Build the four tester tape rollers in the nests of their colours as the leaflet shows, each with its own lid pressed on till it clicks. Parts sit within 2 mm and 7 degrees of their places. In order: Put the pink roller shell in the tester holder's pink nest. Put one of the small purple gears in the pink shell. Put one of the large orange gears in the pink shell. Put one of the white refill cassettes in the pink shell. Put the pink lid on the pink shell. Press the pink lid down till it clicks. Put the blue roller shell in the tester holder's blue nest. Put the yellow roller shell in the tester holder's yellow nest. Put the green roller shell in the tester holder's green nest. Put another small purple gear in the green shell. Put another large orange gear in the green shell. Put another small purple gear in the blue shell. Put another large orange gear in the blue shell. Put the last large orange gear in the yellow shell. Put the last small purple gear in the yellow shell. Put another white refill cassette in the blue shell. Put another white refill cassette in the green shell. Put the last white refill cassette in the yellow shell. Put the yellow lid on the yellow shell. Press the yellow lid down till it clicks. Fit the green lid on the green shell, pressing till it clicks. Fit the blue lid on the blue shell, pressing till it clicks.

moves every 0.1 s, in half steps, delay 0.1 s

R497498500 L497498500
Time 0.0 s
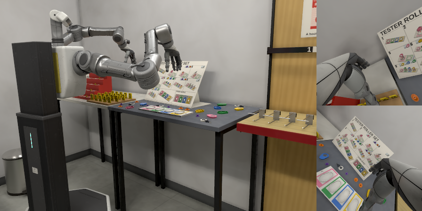C511 R516523626500600500551500586104t509490633i525612635m507613635r489613631e484523535 L442517749500600500450500414104t509510633i525388635m507387635r489387631e342458736

R497494500 L497494500
R497486500e501488502 L496488498e504492499
R496476498e500478500 L496476498e503480500
R496464498e500466500 L496464498e504468499
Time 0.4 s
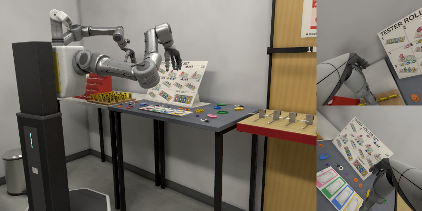C511 R516521626500600500551500586104t509490633i525612635m507613635r489613631e484522535 L442516749500600500450500414104t509510633i525388635m507387635r489387631e342457736

R496456498e501458502 L494456499e504462499
R497446500e504450502 L497448500e504458499
R497444500e504448502 L497444500e504456499
R497448500e502450503 L497448500e504456499
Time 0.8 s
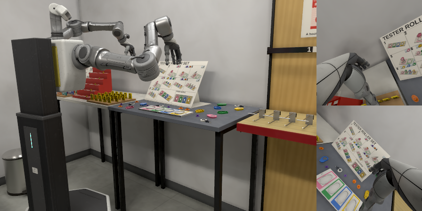C511 R516512626500600500551500586104t509490633i525612635m507613635r489613631e484514535 L442506749500600500450500414104t509510633i525388635m507387635r489387631e342449736

R496450498e501450502 L497450500e504456499
R496452498e501452502 L497452500e504456499
R497452500e501452502 L496452498e504456499
R496452501e501452502 L494452499e504458499
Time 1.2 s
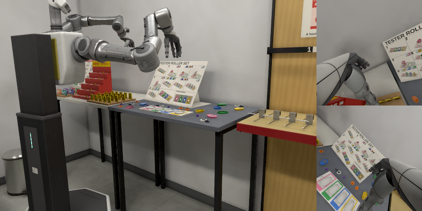C511 R516502626500600500551500586104t509490633i525612635m507613635r489613631e484504536 L442496749500600500450500414104t509510633i525388635m507387635r489387631e342439736

R496454501e500454500 L496456501e504460499
R496454498e501456502 L497456500e504460499
R496456498e500458500 L496456498e506460501
R496452498e501454502 L496452498e504458499
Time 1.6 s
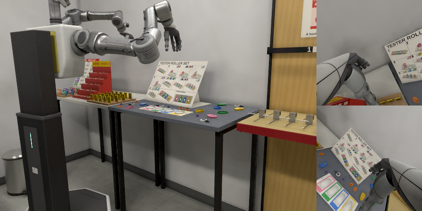C511 R516493626500600500551500586104t509490633i525612635m507613635r489613631e484495536 L442487749500600500450500414104t509510633i525388635m507387635r489387631e342430736

R497456500e500454500 L496456498e504460499
R497456500e501456502 L497456500e506462501
R497454500e501454502 L497456500e506460501
R496450498e501452502 L497450500e504456499
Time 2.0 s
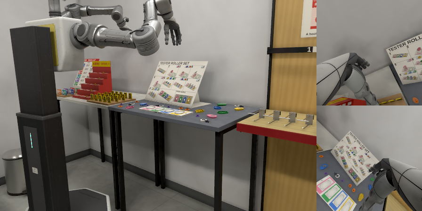C511 R516484626500600500551500586104t509490633i525612635m507613635r489613631e484486536 L442478749500600500450500414104t509510633i525388635m507387635r489387631e342421736

R496450498e500452500 L496450498e504456499
R494454499e500452500 L496452498e504458499
R496456501e500454500 L494456499e504460499
R497462500e500460500 L496464501e506464501
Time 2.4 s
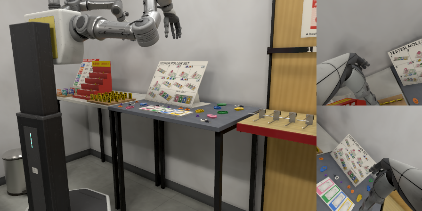C511 R516474626500600500551500586104t509490633i525612635m507613635r489613631e484476535 L442469749500600500450500414104t509510633i525388635m507387635r489387631e342411736

R497472500e497468500 L497474500e507470503
R496484498 L497486500
L496494498
hold
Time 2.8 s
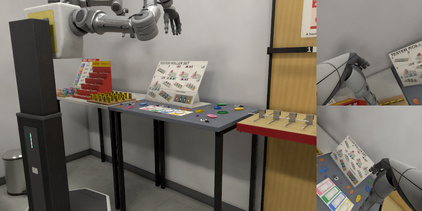C511 R516470626500600500551500586104t509490633i525612635m507613635r489613631e483470535 L442465749500600500450500414104t509510633i525388635m507387635r489387631e342405736

hold
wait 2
Ri499500500m500493500r500499500
Ri496500500m499472494r499479500
Ri493500500m499446474r499445485
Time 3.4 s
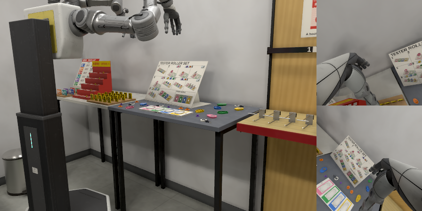C511 R516470626500600500551500586104t509490633i525612635m507611635r489613631e483470535 L442464749500600500450500414104t509510633i525388635m507387635r489387631e342405736

Ri493500499m500446451r500437458
Rr501457444
Ri498502499r502485458
hold
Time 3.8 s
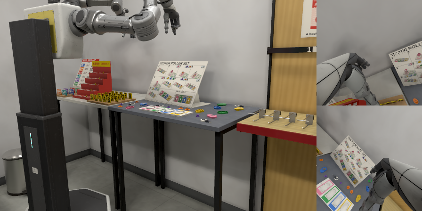C511 R516470626500600500551500586073t509490633i517608635m506549591r488545591e483470535 L442464749500600500450500414104t509510633i525388635m507387635r489387631e342405736

Rm500499494r501500494
R496498501t501504501i499500500
R491506509500494500500t501507501i500496500
R488516521500486500500t502509500i500493500
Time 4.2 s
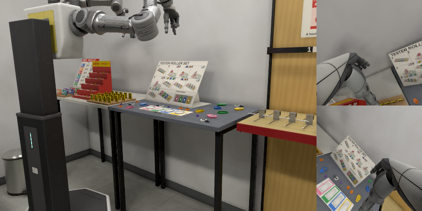C511 R516470626500600500551500586071t509491633i516609635m506547581r490543571e483470535 L442464749500600500450500414104t509510633i525388635m507387635r489387631e342405736

R481534538501472502500t501510500i500491500
R474552556502460503500t502510500i500491500
R468570572504448505500t502510497i500490497
R464578583504440505500t502511493i500489493
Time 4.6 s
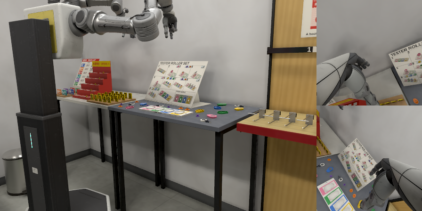C511 R513477634498600500534501594053t511503634i516598636m506547580r490543571e485471537 L442464749500600500450500414104t509510633i525388635m507387635r489387631e342405736

R459584584504438505500t502509492i500490490
R456584579502442503500t501504495i500496495
R446586566501446504500t501503497
R437588553502452506500t500507500i500494500m501500498r500500499
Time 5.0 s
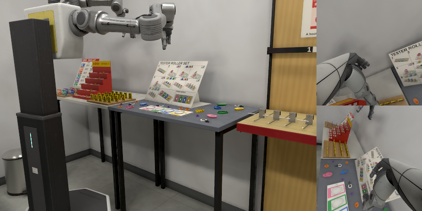C511 R505494651495600498493501600034t514515626i516585626m506547580r490543571e490471546 L442464749500600500450500414104t509510633i525388635m507387635r489387631e342405736

R425592537502458506500t500499500i500499498m501500500r499500500
R419594524501462504500t500501499i500500499
R414596518501462504500t500507499i501493498m500500499r500501499
R414596518501464504500t500499499i500500499m499500500r500500501e493576537
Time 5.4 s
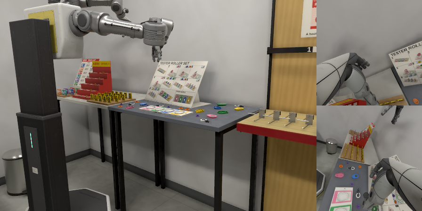C511 R491514659493600495462501593032t514517625i516584626m507547580r489543571e493479554 L442464749500600500450500414104t509510633i525388635m507387635r489387631e342405736

R417596518501466504500t499502500i500497499r501500500
R419596521498468504500t499496499i499505500m500500501r500500501
R424598525498470504500
R428598530498470504500
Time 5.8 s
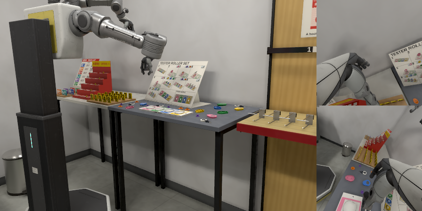C511 R475534663491599492440501580028t514519625i516581625m506547580r489543571e491493561 L442464749500600500450500414104t509510633i525388635m507387635r489387631e342405736

R431600530500472503500i500501500
R432602532498472501500
R433602531497474502500
R436600531497476502500
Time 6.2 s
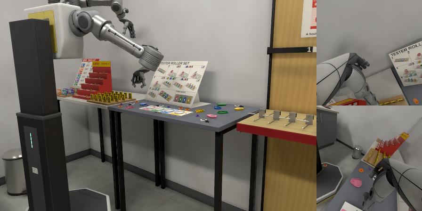C511 R461556669490599488425500566032t514518624i516584625m507547580r489544572e487508573 L442464749500600500450500414104t509510633i525388635m507387635r489387631e342405736

R445590527498478501500e467558556
R458576520500482500500
R472556513500490500500
R484540504500496500500
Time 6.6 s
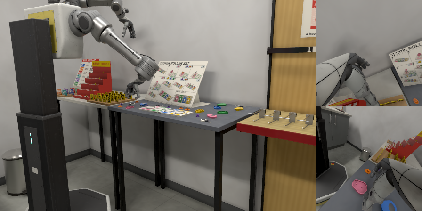C511 R450575675491598485415500553032t514517624i516584625m507547580r489544572e481519585 L442464749500600500450500414104t509510633i525388635m507387635r489387631e342405736

R493524500502498499500
R496512501
R497502500
hold
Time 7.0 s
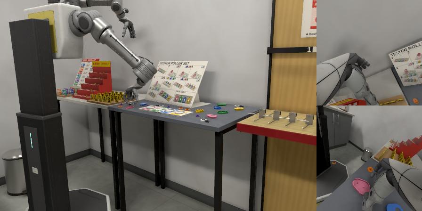C511 R448581675491598484414500551032t514517624i516584625m507547580r489544572e479522587 L442464749500600500450500414104t509510633i525388635m507387635r489387631e342405736

hold
hold
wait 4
R496496498
hold
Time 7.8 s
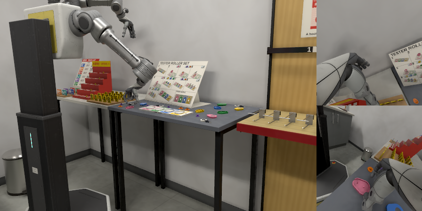C511 R448581675491598485414500551032t514517624i516584625m507547580r489544572e479522587 L442464749500600500450500414104t509510633i525388635m507387635r489387631e342405736

hold
hold
R498504497
R497512492
R493518487
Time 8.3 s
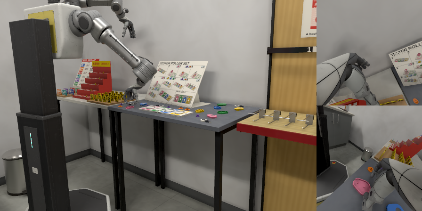C511 R448582675491598485414500551032t514517624i516584625m507547580r489544572e479522586 L442464749500600500450500414104t509510633i525388635m507387635r489387631e342405736

R492518486
R493516490
R495512496
R496506498
